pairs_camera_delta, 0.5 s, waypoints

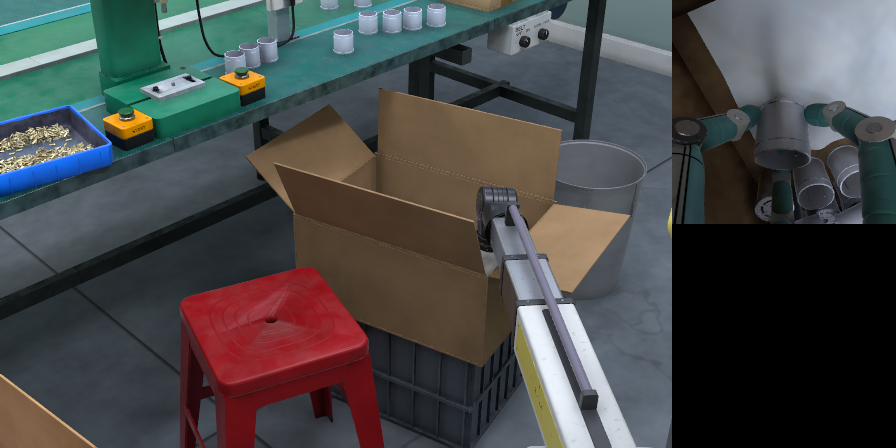R 300 171 2010, -8 86 51, -13 -51 85, 41, tips 0 -31 146, 26 13 146, -23 11 146. Camera 1513, -2 -86 -51

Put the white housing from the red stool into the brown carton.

position x=+0 y=+14 z=+8 rotation rx=+0.2 ry=-0.1 rz=+0.4 grip=-15 thumb thumb_x=+1 thumb_y=+12 thumb_z=-4 index index_x=-16 index_y=-13 index_z=-8 middle middle_x=+8 middle_y=-4 middle_z=-3
